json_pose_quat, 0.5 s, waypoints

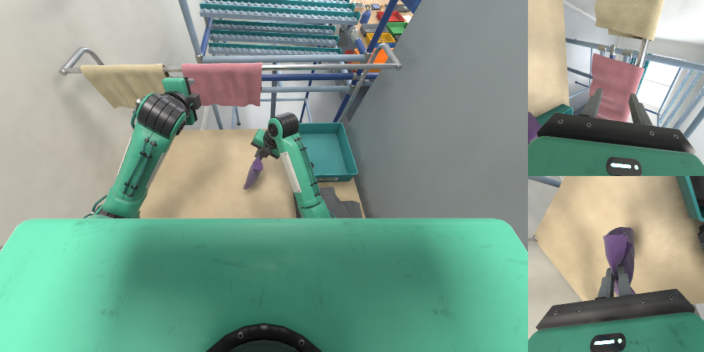R 521 20 246, 14 37 -92, -32 -86 -39, 9. L 594 219 474, 91 1 -41, 41 1 91, 50. Base. Head 0 62. Camera 119 2 831, 47 0 -88, 0 -100 0
{"right": {"position": [0.521, 0.020, 0.246], "rotation": [0.196, -0.964, 0.173, -0.036], "gripper": 0.009}, "left": {"position": [0.594, 0.219, 0.474], "rotation": [0.381, 0.589, 0.598, 0.388], "gripper": 0.050}, "base": [0.000, 0.000, 0.000], "head": [-0.001, 1.082]}

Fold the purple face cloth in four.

{"right": {"position": [0.529, 0.010, 0.279], "rotation": [0.226, -0.935, 0.267, -0.064], "gripper": 0.007}, "left": {"position": [0.594, 0.218, 0.474]}, "head": [-0.002, 1.082]}
